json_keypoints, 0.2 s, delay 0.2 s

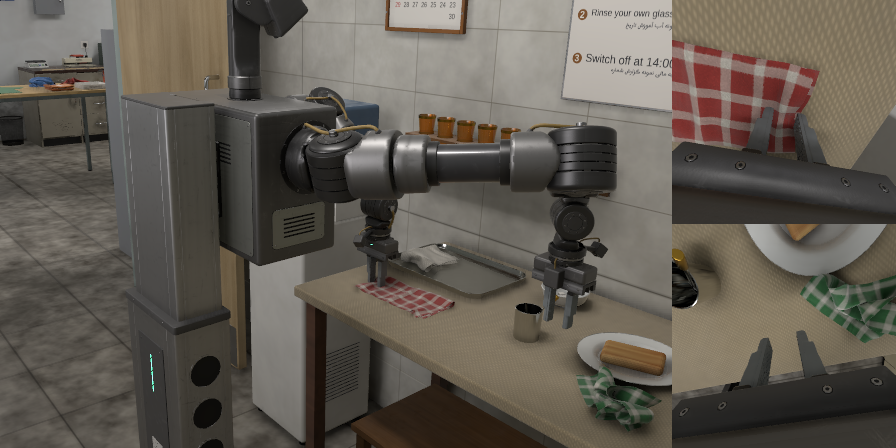R 466 -466 122, 0 0 -100, -1 -100 0, 32. L 495 82 14, 1 0 -100, 1 100 0, 27. Base. Camera -636 -1086 689, 61 73 -31, 77 -64 2
{"right": {"points": [465.9, -465.6, 241.5, 466.4, -439.7, 121.5, 465.8, -491.7, 121.5]}, "left": {"points": [493.6, 81.7, 133.5, 494.7, 105.4, 13.6, 494.4, 58.2, 13.5]}, "base": [0.0, 0.0, 0.000]}

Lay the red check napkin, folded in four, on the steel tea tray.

{"right": {"points": [467.1, -465.7, 240.9, 467.4, -439.7, 120.9, 466.8, -491.7, 120.9]}, "left": {"points": [494.0, 77.2, 129.3, 494.2, 96.4, 9.4, 494.0, 58.9, 9.3]}}
